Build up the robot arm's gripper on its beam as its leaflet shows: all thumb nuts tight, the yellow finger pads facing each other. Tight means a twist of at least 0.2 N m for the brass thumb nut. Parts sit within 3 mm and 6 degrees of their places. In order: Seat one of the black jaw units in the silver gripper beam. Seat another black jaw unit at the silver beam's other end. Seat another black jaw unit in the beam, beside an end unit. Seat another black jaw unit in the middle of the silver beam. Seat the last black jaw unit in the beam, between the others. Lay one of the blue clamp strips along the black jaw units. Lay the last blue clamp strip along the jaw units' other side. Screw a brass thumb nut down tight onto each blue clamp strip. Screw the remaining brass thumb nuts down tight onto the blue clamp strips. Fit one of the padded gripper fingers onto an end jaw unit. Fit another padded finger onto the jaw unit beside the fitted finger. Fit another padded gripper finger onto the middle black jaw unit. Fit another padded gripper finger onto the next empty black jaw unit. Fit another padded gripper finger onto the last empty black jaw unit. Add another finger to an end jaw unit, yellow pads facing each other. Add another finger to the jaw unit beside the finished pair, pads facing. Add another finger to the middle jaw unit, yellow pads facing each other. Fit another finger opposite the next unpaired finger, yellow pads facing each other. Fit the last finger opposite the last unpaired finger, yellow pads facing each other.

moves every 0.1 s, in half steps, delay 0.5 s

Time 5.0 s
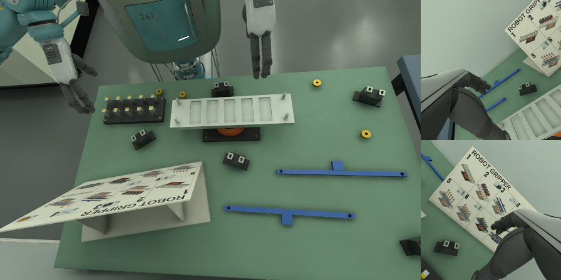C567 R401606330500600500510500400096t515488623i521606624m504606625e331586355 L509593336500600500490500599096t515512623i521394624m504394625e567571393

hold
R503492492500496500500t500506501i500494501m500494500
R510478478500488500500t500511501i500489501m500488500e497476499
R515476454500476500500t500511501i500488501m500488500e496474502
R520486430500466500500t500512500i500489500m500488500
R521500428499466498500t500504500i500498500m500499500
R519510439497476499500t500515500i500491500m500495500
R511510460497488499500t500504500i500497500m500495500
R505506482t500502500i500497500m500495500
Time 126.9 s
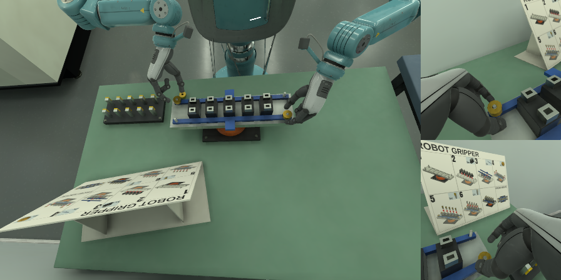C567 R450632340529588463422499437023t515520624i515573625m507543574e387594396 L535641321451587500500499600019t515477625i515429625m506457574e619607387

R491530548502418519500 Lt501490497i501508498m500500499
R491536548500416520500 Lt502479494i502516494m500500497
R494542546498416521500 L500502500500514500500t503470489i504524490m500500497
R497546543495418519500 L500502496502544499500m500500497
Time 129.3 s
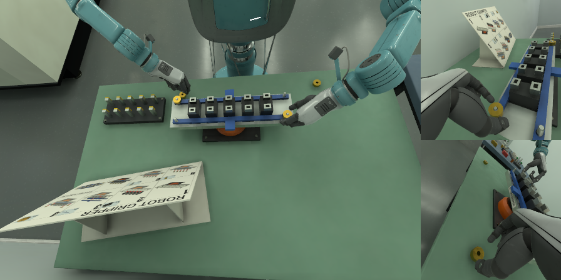C567 R447658362500600500591500459023t515520624i515573625m507543574e376591418 L535641320463587533567500574023t518480624i515427625m507456569e611606380

R500538500t500504500i500496500 L500496500
R499532498 L500490500
R500520500t500504500i500496500 L500478500
Ri500496500 L502468504
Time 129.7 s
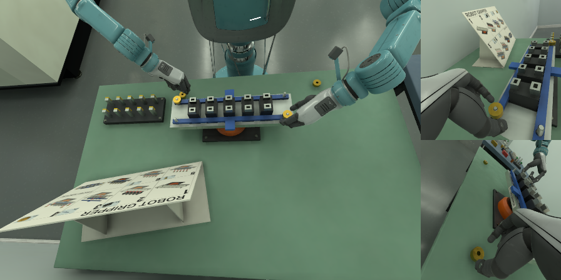C567 R447658362500600500591500459023t515520624i515573625m507543574e376591418 L535641320463587533567500574023t516480624i515427625m507457574e611606380

Rt500503500i500496500 L512466517497504499500
R500498500t500503500i500496500 L526474534494510496500
R500492500t500503500i500496500 L542484560486522493500
R500484500t501500500i500499500 L554496583480534489500
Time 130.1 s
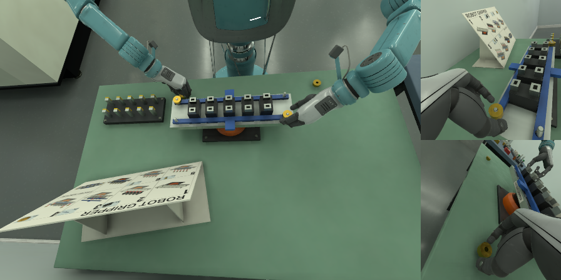C567 R447665362500600500591500459018t515524624i515570625m507543574e376593417 L535639320463587533567500574023t516480624i515427626m507457574e611606380

R500472500t501504499i501495499m500500499 L562520597474544485500
R501460497t501508498i502491497m500500497 L566544600469550483500
R501440488500498500500t500510498 L568566595466552482500
R504420474500496500500t500510498i501491498m500500497 L569576588469550483500e553488580
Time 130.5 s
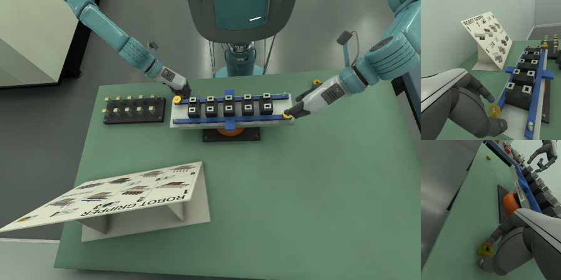C567 R447665362500600500591500459013t515526624i515566625m507543574e376593417 L539633325466588532570501571023t516480624i515427626m507457574e614604382

R511402456500492500500m500500497 L570576579471548484500
R517396440500490500500t501508498i500493498m500500497 L568566570475542487500
R517410420500488500500t501504499i500495499m500500497e529478428 L557552556483528490500
R511434401500490500500t501503499i500496499m500500497e539482420 L541536539491514495500
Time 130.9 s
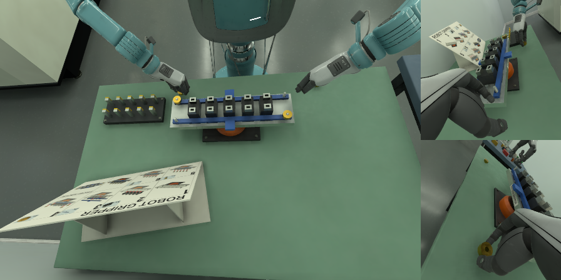C567 R447658361500600500591500459012t515527624i516564625m507543572e376592418 L552639344485597520589505545023t516480624i515427626m507457574e627603395

R502466385500490500500t501504499i501496499m500501498e551492412 L521520519497506497500
R496492382500490500500t501506499i501495499
R493510405t501507499i501494499m500501499
R494522437t501508498i501493498m500501498 L500500500
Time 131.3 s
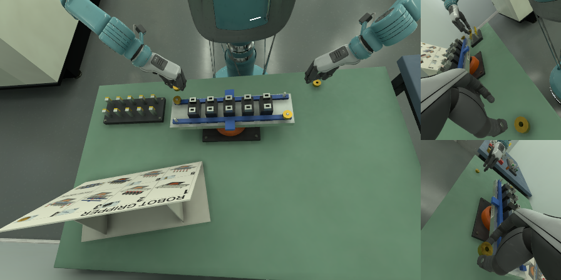C567 R450638351500600500593500464012t515528624i515565625m507543568e378588412 L567654359499600502599501515023t516480624i515427626m507457574e637600411

R496518471t500509498i501491497
R498508490498500501500t501509498i502490497m500500498
Rt501508498i501492498
Rt501505499i501496499
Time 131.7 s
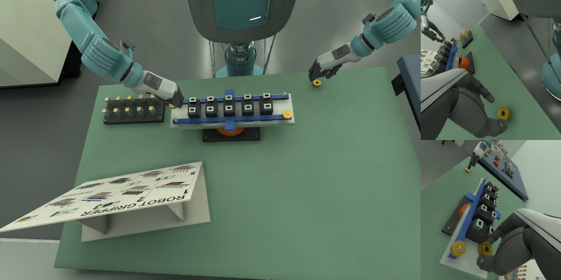C567 R450632328501600501596500472013t515527624i515565625m507544566e388586394 L571657363500600500599500510023t516480624i515427626m507457574e639597417

Rt500503499i500497499m500500502
R500500500498500501500 L500508500
R500502500497500499500m500499503 L500524500
R502504499 L500536500t500495500i500506500
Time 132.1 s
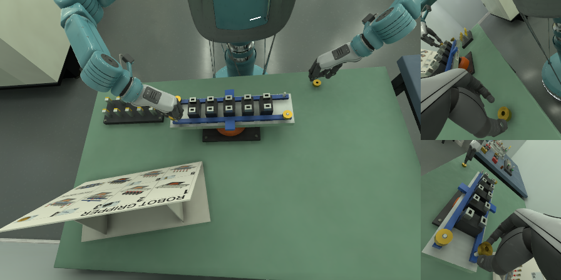C567 R450635322501600500596500472012t515528624i516564625m507545563e393588389 L571657363500600500599500510023t516480624i515427626m507457574e639597417

R502504499 L498536501
R500504500 L498526501t500495500i500507500
R500506500 L500512500t499496500i500507500
R500510500 Lt499496500i500507500
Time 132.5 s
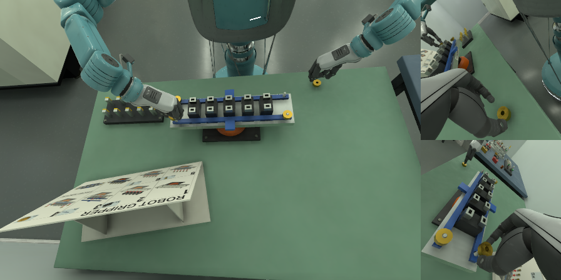C567 R450635322500600499596500472013t515527624i515565625m507545565e392588389 L571659363500600500599500510023t516480624i515427626m507457574e639597417

R500512500 Lt500496500i501507500
R500512500 L500496500t500497499i500505498
R500510500 L500490500t501493498i501508497m500500499
R500506500 L500480500t501489497i502511496m500500497
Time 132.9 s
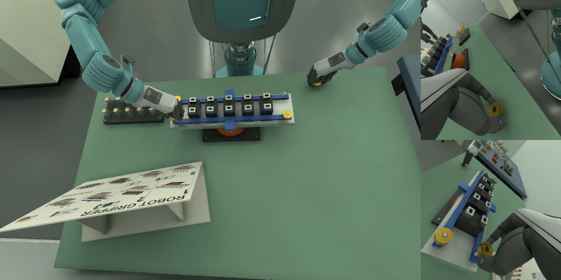C567 R450636322501600499596499472013t515527624i515565625m507544566e392589389 L571665363500600500599500510014t516475624i515434626m507457574e638600416

L500468500t501488497
L496456495501498502500m500500497
R500500500 L484448488501494502500m500500497
L470440476500484500500m500500497
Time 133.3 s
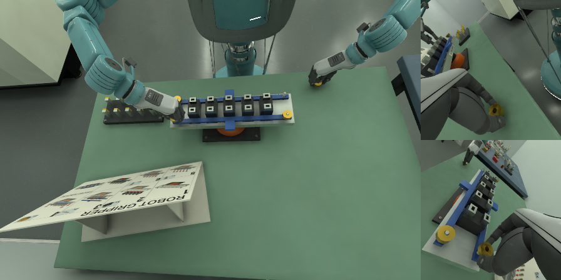C567 R450638322501600499596499472013t515527624i515565625m507544566e392590389 L571665363500600500599500510012t515474625i515438626m507456574e638600416

L455432463500470500500
L446424456500460500500t501490498m500500497
L441420451500454500500
L434428450500454500500t501489497m500500497
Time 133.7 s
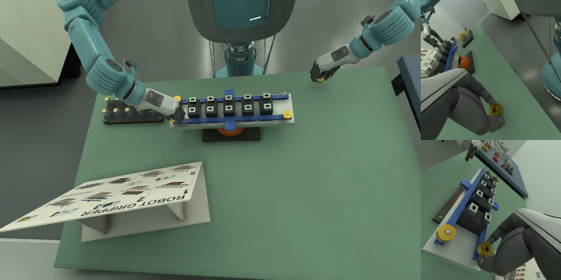C567 R450639322501600499596499472013t515527624i515565625m507544566e392590389 L570657362500600500599500511011t515473624i516438626m507456570e639598417

L421446450500454500500e453508418
L415468450501458502500i501510497m500499497
L415486452499462503500
L428500460498472501500
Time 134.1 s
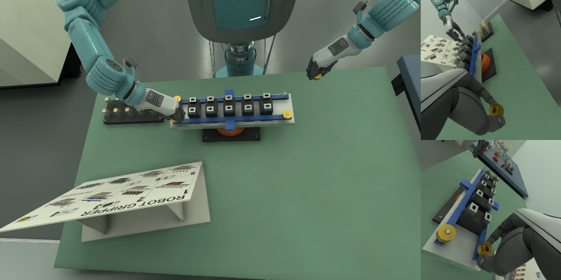C567 R450639322501600499596499472013t515527624i515565625m507544566e392590389 L561643355500600500594500533011t515473624i516438626m507456567e637598410

L449512472500484500500
L471514484500492500500
L489508494
hold
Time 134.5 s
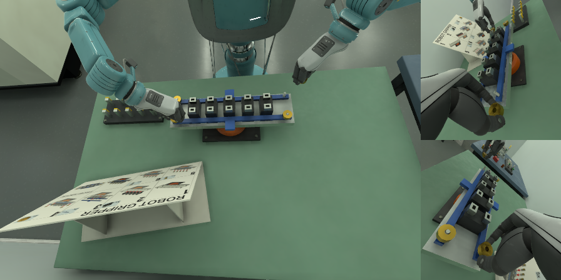C567 R450639322501600499596499472013t515527624i515565625m507544566e392590389 L545633344500600501580500561011t515473624i516438626m507456563e628600394

hold
R500502500i500497500 L497502499
R500504500t500501500i500499500 L497504497499500503500
R500504500t500499500i500501500
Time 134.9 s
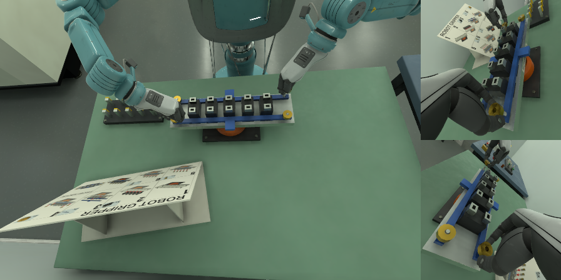C567 R450639322501600499596499472013t515527624i515565625m507544566e392590389 L535635339500600501572499569011t515473624i515438626m507455563e618603384

R498502501t500498500 L502504499
R489500505501500502500t500498500i500502500 L500508500
R476498506t500497500i500503500 L500510500
R472498497503500501500t500497500i500503500 L500510500
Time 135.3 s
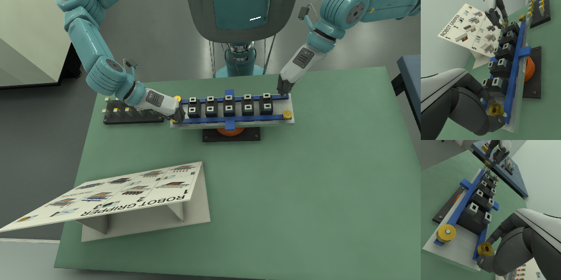C567 R450639322501600499596499472013t515527624i515565625m507544566e392590389 L535635339500600500572500569011t515473624i515438626m507455563e617604384

R474500485i501499499 L500510500
R471502484 L500512500
R468502492t500499500i501493499 L500510500
R468502507i501492499
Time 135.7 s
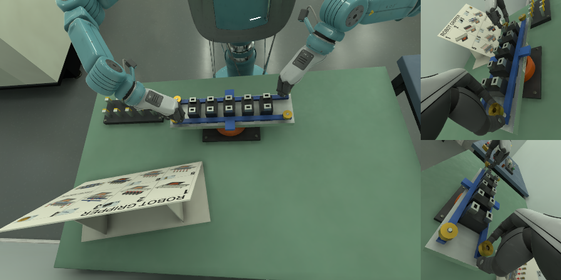C567 R449639323500600499596499472017t515525624i515570626m507544566e392590390 L535636338499600500572501569011t515473624i515438626m507455563e617604385

R473500518i501491499e482492519
R482500528 L498500501
R494500531i501495499
R506502528i500501500m500500502
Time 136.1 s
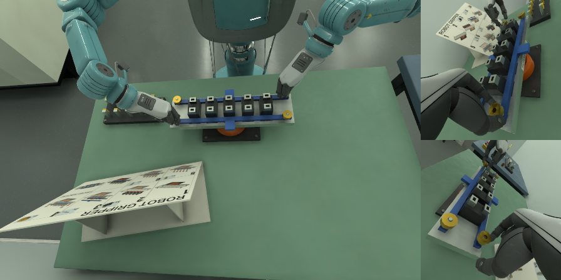C567 R444639320500600500596500472023t515523624i515576625m507544566e392590390 L535639338499600500572501569011t515473624i515438626m507455563e617605385

R515502524t501499500i500505501m500500504
R522500516m499500506
R529500507i499505501
R530500493i499506501
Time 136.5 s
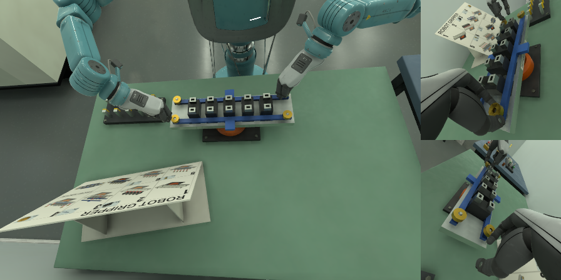C567 R439639324500600500596500472019t515522624i516568624m507544566e389589393 L535639338499600500572501569011t515473624i515438626m507455563e617606385

R527502482i499507501m500500501
R518500470i499508501
R506500464i498508501 L500500500502500499500
R492500462
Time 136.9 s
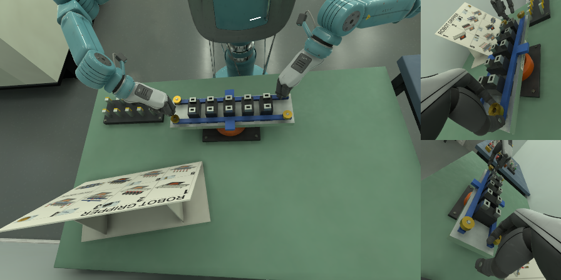C567 R442639329500600500596500472020t515521624i516568625m506543571e387589396 L535639338499600500572501569011t515473624i515438626m507455563e617606385

R481500471 L499500498
R475500483i499497499
R471500493i500496499
R470500507i500495499
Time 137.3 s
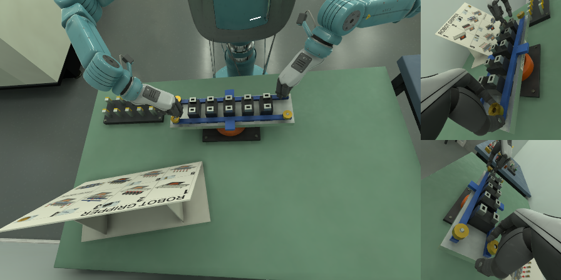C567 R447639326500600501596500473023t515521624i516575626m506543573e389590393 L535639339499600500572501569011t515473624i515438626m507455563e617606385

R474500516i501495500
R485500526i501494500e481492521
R496500530i501496500
R507502532i501497500
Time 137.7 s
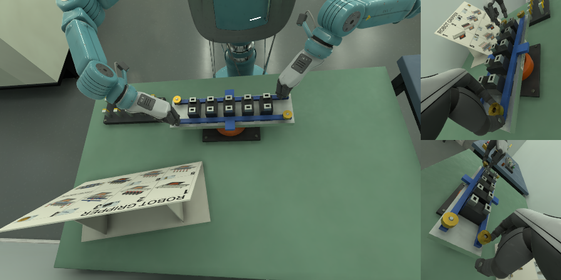C567 R443639321500600500596500472025t515521624i514578626m506543573e392590390 L535639338499600501572500569011t515473624i515438626m507455563e617606385

R518504527
R528502518i501501500
R532502508i501503500
R533502494
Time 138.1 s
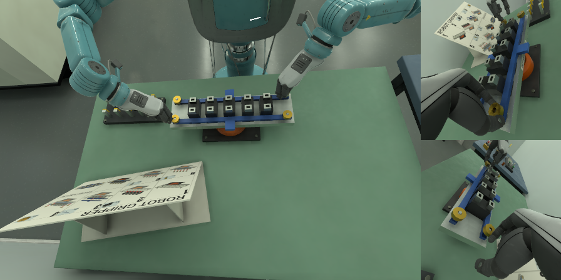C567 R439639324500600500596500471022t515521624i514573625m506543573e389590393 L535639338499600501572500569011t515473624i515438626m507455563e617606385

R528502483i500506501
R518500472i499508501
R509500466i498509501
R494500461i498509501
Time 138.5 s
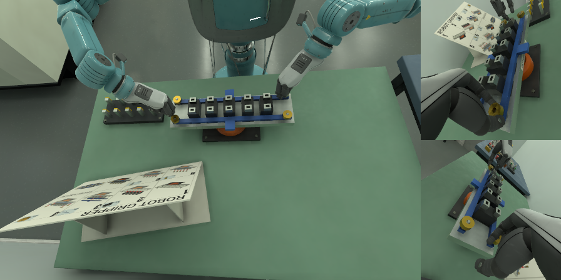C567 R442639329500600500596500472020t515521624i516568625m506543573e387589396 L535639338499600500572500569011t515473624i515438626m507455563e617606385

R481500467i498503500
R474500481i498498500
R471500493i498496500 Lt502490498
R472500506i499495500
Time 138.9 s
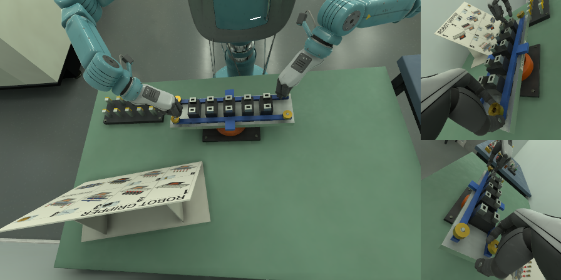C567 R447640327500600501596500473021t515521624i518571625m506543573e389590393 L535639339499600500572500569011t515473624i515438626m507455563e617606385

R474500516i500494500
R484500524i501494500
R494502531i502493500e480492524
R508502534i502494500
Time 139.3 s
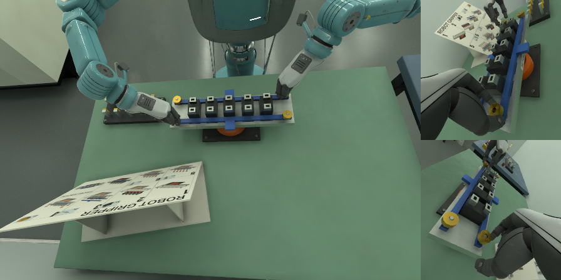C567 R443640321500600500596500472026t515521624i514580626m506543573e392590390 L535639338499600501572500569011t515473624i515438626m507455563e617606385

R519502529i501498500
R527502517
R529500507i500502500
R531500495i500504500
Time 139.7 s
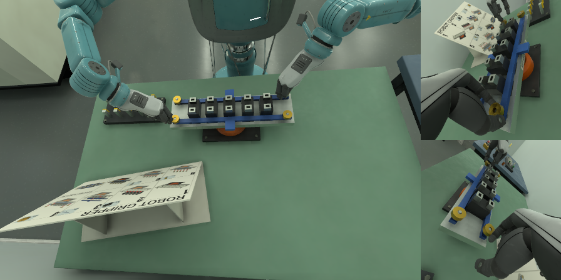C567 R439640324500600500596500471023t515521624i514574626m506543573e389590393 L535639338499600501572500569011t516473624i515438626m507455563e617606385

R528500483i500506500
R518500472i499508501
R509500466i498509501
R494500461i497510501
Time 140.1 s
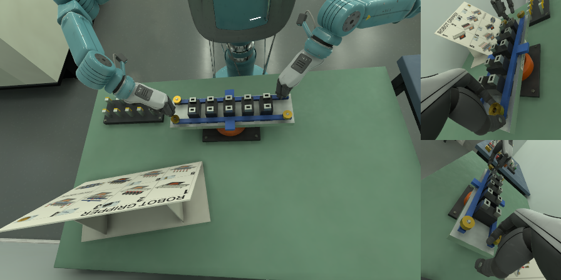C567 R442640329500600500596500472019t515521624i516567625m506543573e387589396 L535639338499600500572500569011t516473624i515438626m507455563e617606385

R478500466
R471500480i498499500 Lt500490498
R471500493i499497500
R471500504i500495500
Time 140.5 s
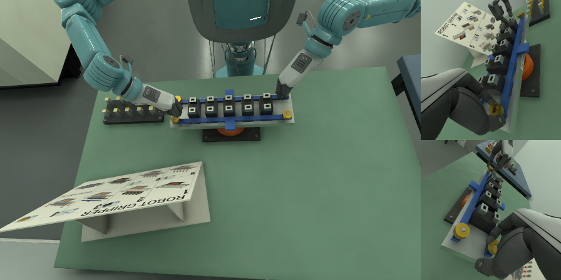C567 R447640327500600501596500473021t515521624i517570625m506543573e389590393 L535639338499600500572500569011t516473624i515438626m507455563e617606385

R474500516i501494499 L500500500
R485500526i501494499
R494500531i502494499
R507502532i502496500
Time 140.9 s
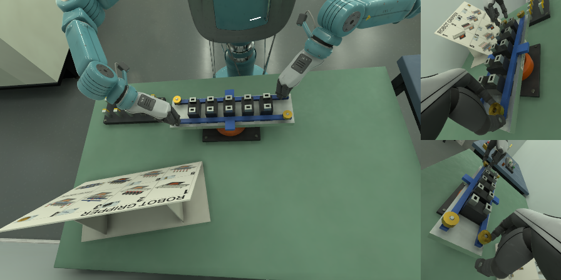C567 R443640321500600500596500472026t515521624i514580626m506543573e392590390 L535639338499600501572500569011t516473624i515438626m507455563e617606385

R518502527
R527502517e497492503
R529500507i500502501
R531500495i499504501
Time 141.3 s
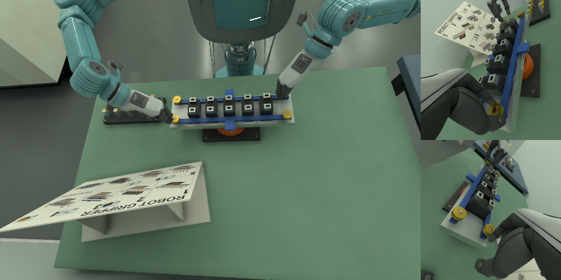C567 R439640324500600500596500471022t515521624i514573625m506543573e389590393 L535639338499600501572500569011t516473624i515438626m507455563e617606385

R528502483i499506501
R518502472i499508501
R507500466i498509501
R500498471i497509501
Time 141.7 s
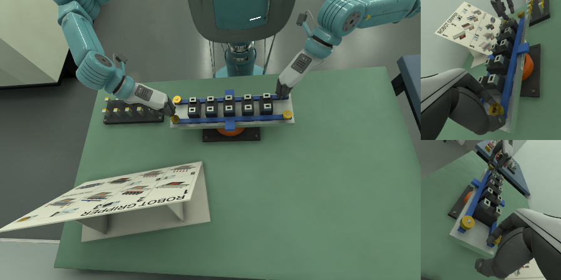C567 R441640328500600500596500472020t515521624i516568624m506543573e387590396 L535639338499600500572500569011t516473624i515438626m507455563e617606385

R495500485
Ri498499500
Ri499497499
Ri500496499
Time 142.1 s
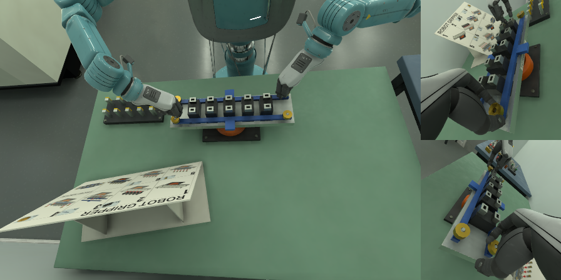C567 R447640327500600501596500473021t515521624i517571625m506543573e389590393 L535639339499600500572500569011t516473624i515438626m507455563e617606385

R495500493i501495499 L500502500t500495499i501505499
R487500486i501494500 Lt499500500i500501500
R479500483i501493500 L500504500t500501500i500499500
R471500489 L500502500t500502500i500499500
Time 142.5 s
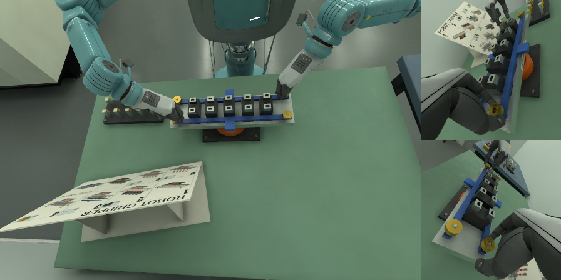C567 R447640324500600500596500472025t515521624i514579626m506543573e391590391 L535639338499600500572500569011t516473624i515438626m507455563e617606385

R470500500i501492499 L505500507t500502500i500498500
R470500511i501492499 L515498515499500498500t500503500i500497500
R477500523i502492499 L514498522t500507500i500490499m500501504
R490500531 L504500529t500505500i500493499m500501506
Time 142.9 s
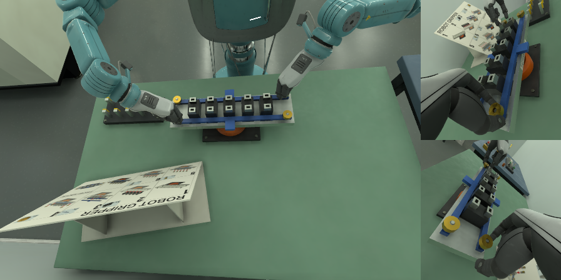C567 R446640322500600500596500472025t515521624i514578626m506543573e392590390 L535639338499600500572500569013t515474625i515437626m507455563e617606385

R500500530i501499500 L500502530t500502500i501498498m499500507
R512500527i500502500 L505502531m499500506
R520500520i499504501m500500501 L514500527i501505499m500500505
R527500512t500499501i499505501 L524500520i501507499
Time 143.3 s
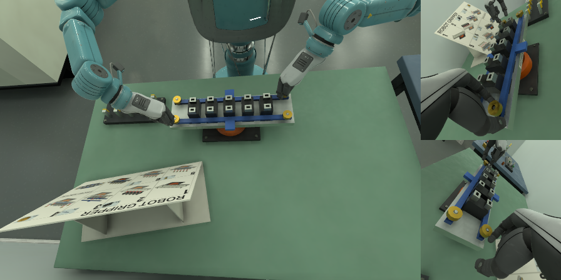C567 R440640322500600500596500472022t515521624i515572625m506543573e391590391 L536639340500600500572500569019t515477625i515429627m507455563e618606386

R529500500i499505501 L530500509i500509500m500500502
R530500489i499506500e513494481 L533500494i499508500
R524500476 L529500481i499506500
R514500468i498507501 L522502471i499502500
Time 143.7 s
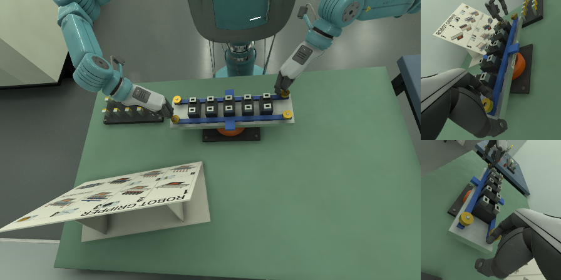C567 R440640328500600500596500472020t515521624i516569625m506543573e387590396 L537639346500600500572500569027t515480625i515420625m506456571e621606388

R503500468i498507501 L510502467i499499500
Ri498502500 L497500469i499498501
R497500493 L484500474i499495501
Ri499498500 L475500483i499493501
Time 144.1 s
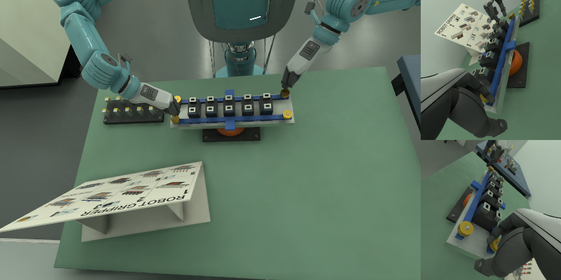C567 R446640328500600501596500472022t515520625i516570625m506543574e388590395 L542639348500600500573500569022t515480625i516430625m506456574e625604393

Ri500497500 L468502492i499492501
Ri500496500 L467502504i499492501
Ri501495499 L469500518i500494501
L477498528i501499500
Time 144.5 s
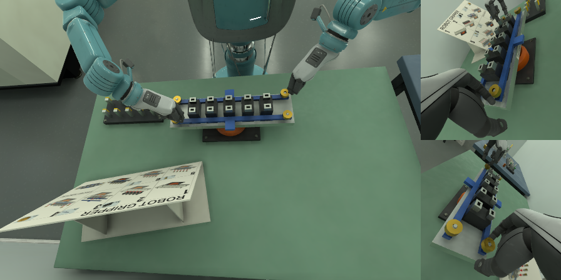C567 R447640324500600501596500472026t515520625i514578626m506543574e391590391 L544639341500600500572500569020t515480625i516433625m506456574e625604392

Ri501494499 L490500531i502502500
Ri501494499 L501500532i502505500
Ri501493499 L512500527i502507500
L522500521i501509499
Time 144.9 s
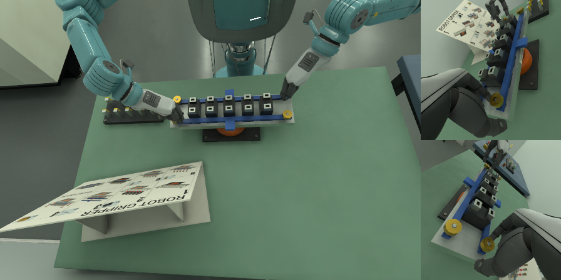C567 R447640323500600500596500472025t515520625i514577626m506543574e391590391 L539640340500600500572500570025t515480625i513423626m506456574e621605388

Ri501492499 L530502509i500511499e525484522
Ri501491499 L533500496i499510499
L530500483i499506499
Ri501491499 L522502475i498501499
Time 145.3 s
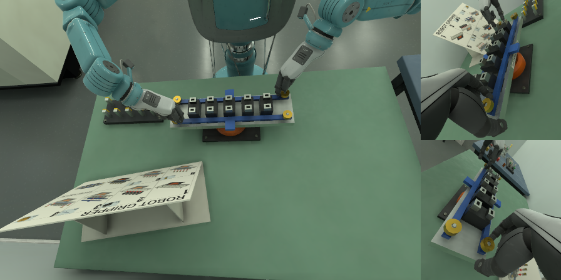C567 R447640323500600500596500472025t515520625i515576625m506543574e391590391 L537639346500600500572500569027t515480625i515419626m506456574e620606388

Ri501491499 L508502473i499499500
L496500471i499497500
Ri502490499 L485498476i499496501
L475500483i499494501
